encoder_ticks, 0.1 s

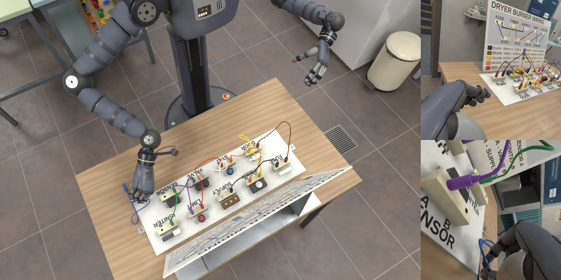R joints 13 65 -41 101 -6 -67 57, 495 -530 33, 5 -63 -77, 95 -20 22, 0, tips 14 36 124, 16 58 126, 6 45 63, -10 43 56, -22 42 51. L joints -12 33 18 114 93 -73 2, 399 237 140, -16 -79 -59, -96 25 -9, 96, tips 15 12 123, 21 -106 124, 4 -106 125, -13 -107 122, -28 -104 102. Torso joints 764. Camera 941 -442 1131, -42 20 -89, 51 86 -4
2193,2791,1580,3199,1975,1288,2700,0,14,36,124,16,58,126,6,45,63,-10,43,56,-22,42,51,1913,2426,2252,3349,3104,1221,2073,96,15,12,123,21,-106,124,4,-106,125,-13,-107,122,-28,-104,102,764

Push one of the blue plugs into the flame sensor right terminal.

2183,2803,1594,3210,1992,1300,2725,0,15,44,122,17,51,122,6,45,63,-10,43,56,-22,41,52,1913,2426,2251,3348,3104,1221,2074,96,15,12,123,21,-106,124,4,-106,125,-13,-107,122,-28,-104,102,764
